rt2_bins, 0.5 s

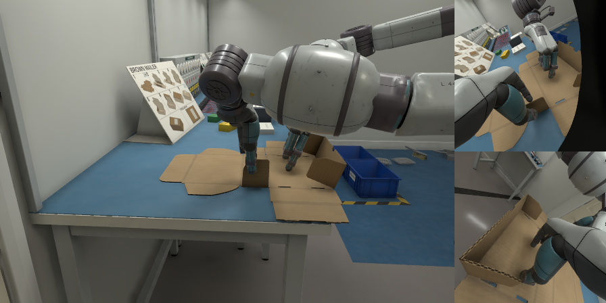R 752 -17 23, 25 0 -97, 1 100 0, 46, tips 21 13 153, 21 103 155, 9 54 93. L 859 128 65, -14 0 -99, 1 100 0, 10, tips 21 -37 153, 23 -79 155, 9 -54 93. Base. Camera 870 829 332, 6 -94 -32, -100 -7 0

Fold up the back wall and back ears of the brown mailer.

0 128 128 128 128 128 128 156 128 128 128 128 128 128 128 128 128 128 128 128 128 128 128 255 128 122 128 129 134 128 128 128 128 128 128 128
